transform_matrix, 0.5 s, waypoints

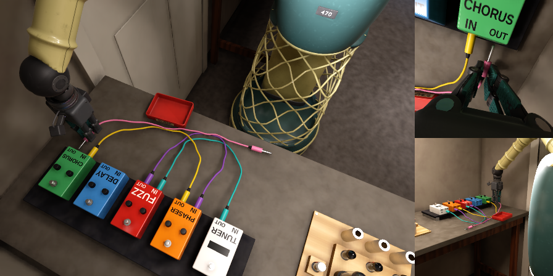R 801 -505 928, 0 0 -100, -5 -100 0, 13. Camera 1002 -72 1575, -42 -17 -89, -39 92 1
matrix: 0.999 -0.048 0.001 0.801 -0.048 -0.999 -0.005 -0.505 0.001 0.005 -1.000 0.928; gripper: 0.013

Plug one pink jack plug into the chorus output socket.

matrix: 0.999 -0.048 0.001 0.806 -0.048 -0.999 -0.005 -0.503 0.001 0.005 -1.000 0.925; gripper: 0.000
